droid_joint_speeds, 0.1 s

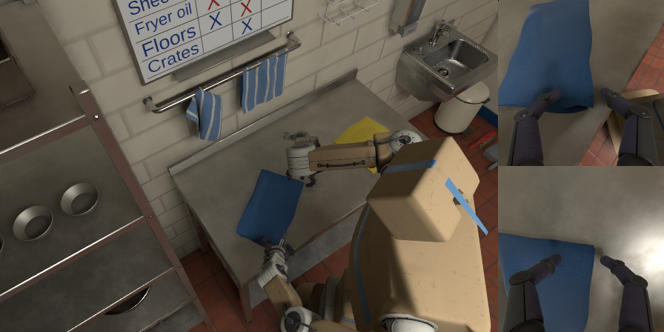R joints 79 -10 130 102 44 -26 11, 307 -438 908, 14 -10 -98, -98 12 -15, 61, tips 0 -39 146, 0 39 147. L joints 48 -9 -88 46 -33 -2 115, 350 -146 906, 3 -68 -74, -98 12 -15, 61, tips 0 39 146, 0 -39 146. Torso joints 694. Camera 298 440 2299, 14 -55 -83, -98 -20 -3

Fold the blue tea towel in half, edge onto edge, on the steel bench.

[0.03, -0.03, -0.05, -0.13, 0.06, 0.37, 0.05, 0.52, 0.000, 0.000, 0.000, 0.000, 0.000, 0.000, 0.02, -0.05, 0.03, -0.08, -0.11, 0.04, 0.06, 0.52, 0.000, 0.000, 0.000, 0.000, 0.000, 0.000, 0.000]
